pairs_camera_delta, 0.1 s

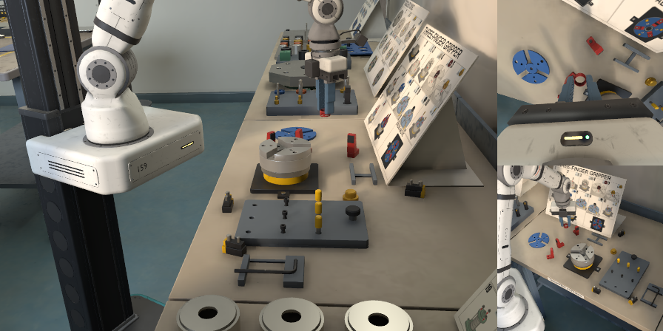R 179 -137 1197, 6 92 39, 39 34 -86, 24. Base. Camera 468, -5 -92 -39

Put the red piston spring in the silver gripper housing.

position x=-35 y=+10 z=-45 rotation rx=-0.5 ry=-0.2 rz=+0.5 grip=-4
